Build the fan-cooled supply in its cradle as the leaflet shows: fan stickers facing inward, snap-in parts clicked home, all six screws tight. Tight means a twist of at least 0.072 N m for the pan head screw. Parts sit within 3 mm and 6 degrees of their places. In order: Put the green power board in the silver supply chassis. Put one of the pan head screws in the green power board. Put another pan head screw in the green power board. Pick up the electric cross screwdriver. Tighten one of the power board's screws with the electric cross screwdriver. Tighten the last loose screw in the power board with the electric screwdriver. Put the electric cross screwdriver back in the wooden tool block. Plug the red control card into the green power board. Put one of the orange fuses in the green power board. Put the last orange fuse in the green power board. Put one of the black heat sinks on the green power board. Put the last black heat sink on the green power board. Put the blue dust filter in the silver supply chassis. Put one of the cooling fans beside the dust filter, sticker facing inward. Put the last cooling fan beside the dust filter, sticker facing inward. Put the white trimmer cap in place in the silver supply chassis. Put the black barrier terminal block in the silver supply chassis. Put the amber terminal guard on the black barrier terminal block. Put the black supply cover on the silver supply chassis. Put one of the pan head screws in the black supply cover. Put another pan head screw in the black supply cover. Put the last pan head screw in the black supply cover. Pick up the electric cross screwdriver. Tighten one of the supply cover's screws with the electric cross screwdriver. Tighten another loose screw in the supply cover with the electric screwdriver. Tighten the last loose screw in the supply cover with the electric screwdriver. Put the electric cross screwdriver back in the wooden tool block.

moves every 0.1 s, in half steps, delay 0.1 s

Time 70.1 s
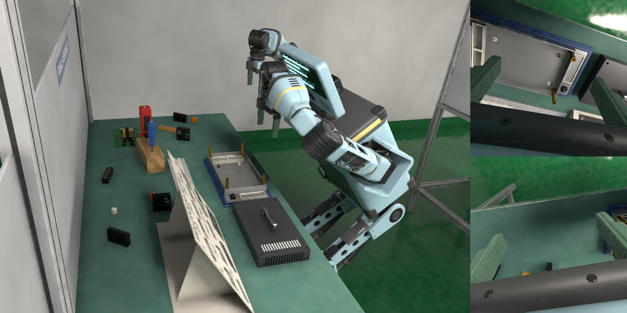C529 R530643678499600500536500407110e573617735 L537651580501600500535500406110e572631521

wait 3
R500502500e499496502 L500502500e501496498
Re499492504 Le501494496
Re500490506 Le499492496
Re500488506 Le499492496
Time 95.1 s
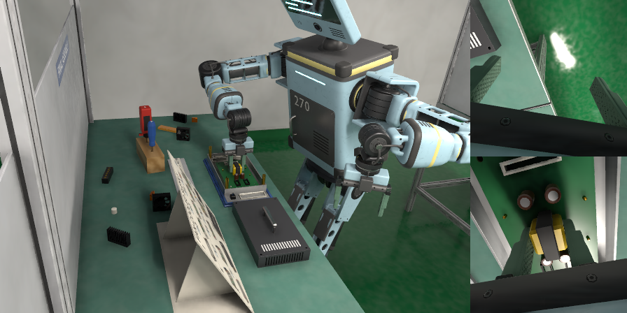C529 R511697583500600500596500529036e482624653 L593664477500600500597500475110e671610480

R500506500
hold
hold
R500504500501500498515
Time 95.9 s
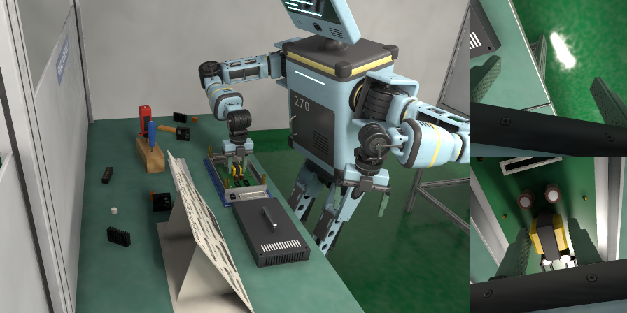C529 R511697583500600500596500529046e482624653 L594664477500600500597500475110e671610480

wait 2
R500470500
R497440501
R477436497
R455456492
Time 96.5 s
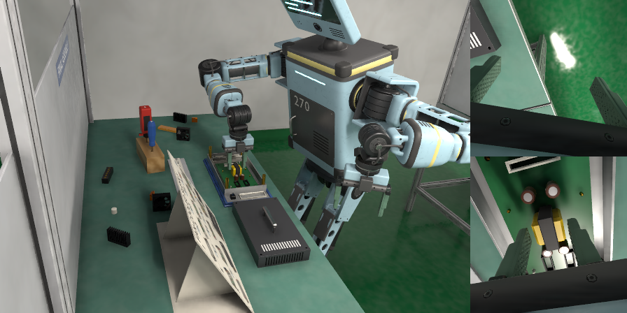C529 R511691583500600499596500529046e481621653 L593664477500600500597500475110e671610480

R431480486e498478504
R415502482500502500500
R408516481
R410522481
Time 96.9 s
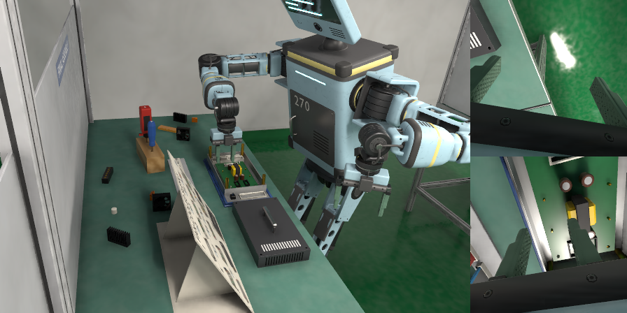C529 R495686580500600500596500528046e481617655 L594664477500600500597500475110e671610480

R410524481
R410528481502502501500
R413528481e504510471
R416526483e505508469
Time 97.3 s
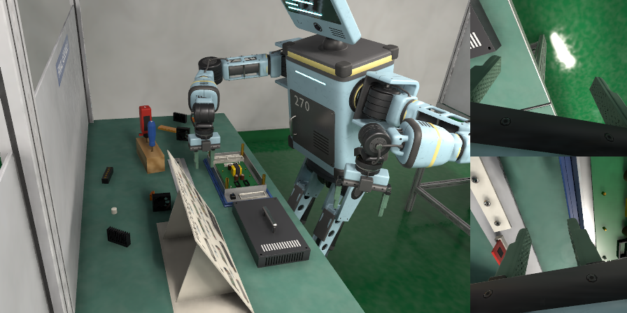C529 R475692576501600501596499527046e482620650 L594664477500600500597500475110e671610480

R431522486
R449516489499500502500
R473510495
hold
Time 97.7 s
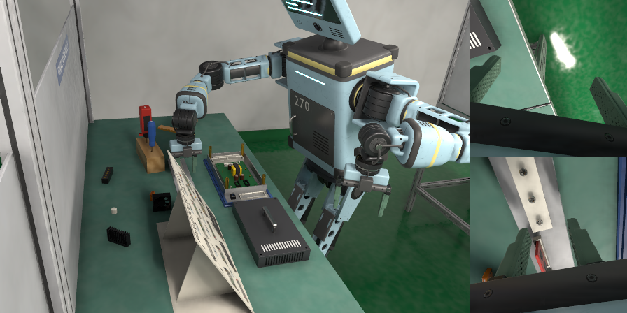C529 R462696573501600501596499527046e483622645 L593664477500600500597500475110e671610480

hold
hold
R496512500499498502472
R492524502
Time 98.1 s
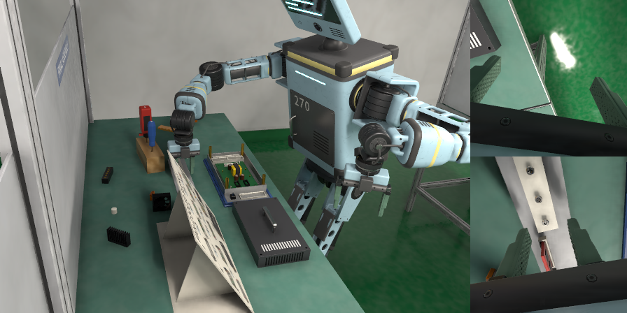C529 R462696573500600501596500527046e483622645 L594664477500600500597500475110e671610480

R496530503500498500500
R499524502
R500514500
hold
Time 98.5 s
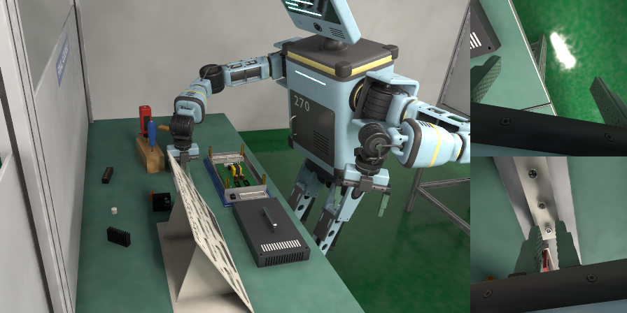C529 R461702574500600500596500528018e483625644 L593664477500600500597500475110e671610480

hold
R500500500500500500482
hold
hold
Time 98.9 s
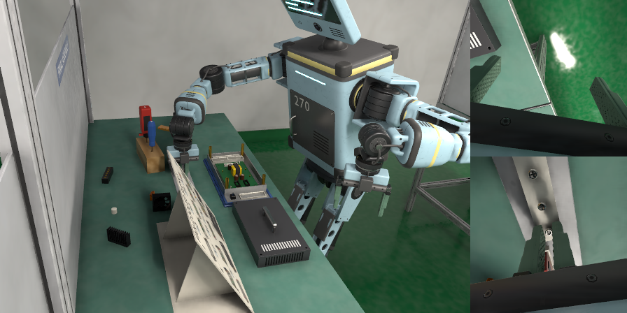C529 R461702574500600500596500528008e483625644 L594664477500600500597500475110e671610480

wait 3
R500490500
R504476502
R518464514
R534462530
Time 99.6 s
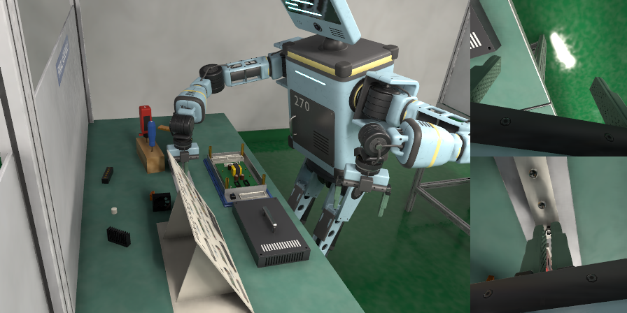C529 R461699574500600500596500528008e483624645 L593664477500600500597500475110e671610480

R556468548e489472562
R572474561
R578480567
R581484566
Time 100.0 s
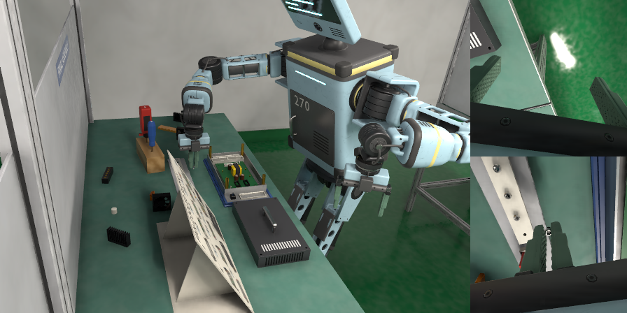C529 R474692585499600500596501528008e481618662 L594664477500600500597500475110e671610480

R581484566
R575488563501502498500e505490559
R558506549e505496541
R539522532
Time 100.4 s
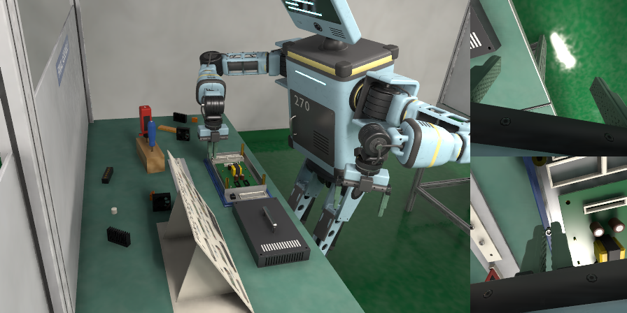C529 R490689598499600499596501527008e482617674 L594664477500600500597500475110e671610480

R521520516
R506508506
hold
hold
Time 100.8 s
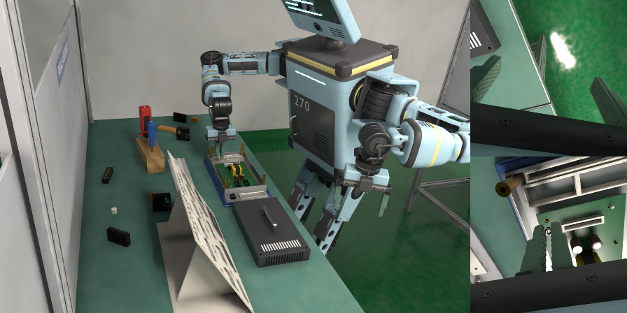C529 R494692601500600500596500527008e482618676 L593664477500600500597500475110e671610480

hold
hold
R498512499
R496524498
R498526499
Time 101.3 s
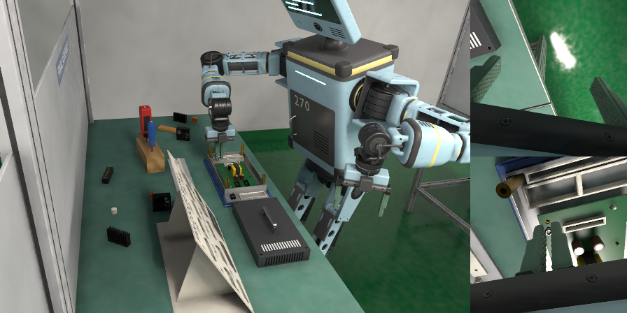C529 R493695601500600500596500527008e482619675 L594664477500600500597500475110e671610480

R498522499
hold
R500504500
hold
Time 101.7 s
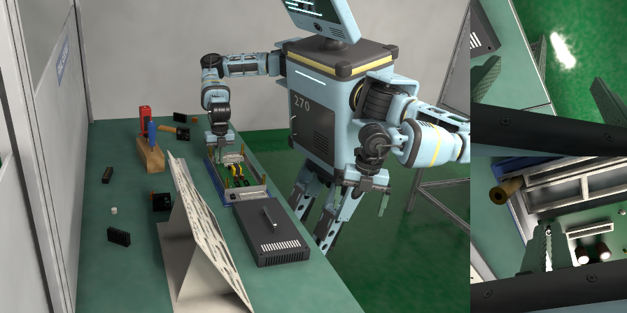C529 R493698601500600500596500527008e483621675 L594664477500600500597500475110e671610480

hold
R500502500
hold
R500504500
R500506500
R500508500
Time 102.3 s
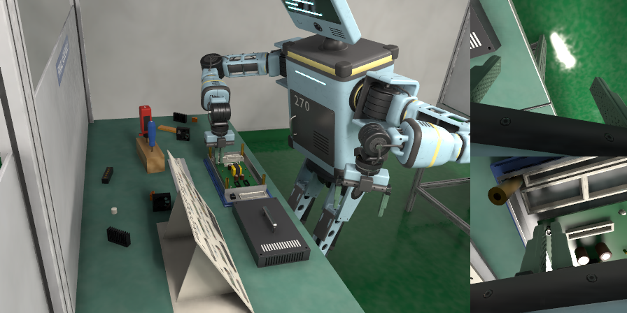C529 R493698601500600500596500527008e483621675 L594664477500600500597500475110e671610480

R501508498
hold
R500500500
hold
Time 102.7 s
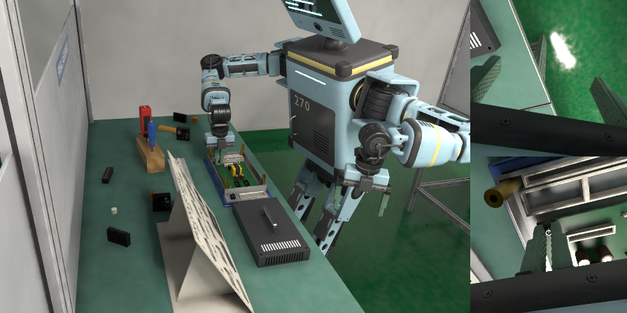C529 R493699601500600500596500527008e483622675 L594664477500600500597500475110e671610480

hold
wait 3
R500500500500500500514
R500500500500500500508
hold
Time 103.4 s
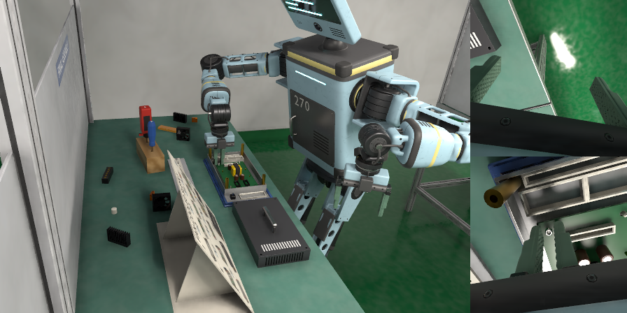C529 R493699601500600500596500527018e483622675 L594664477500600500597500475110e671610480

hold
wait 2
R500494500
R496484498
R485470490500500500505
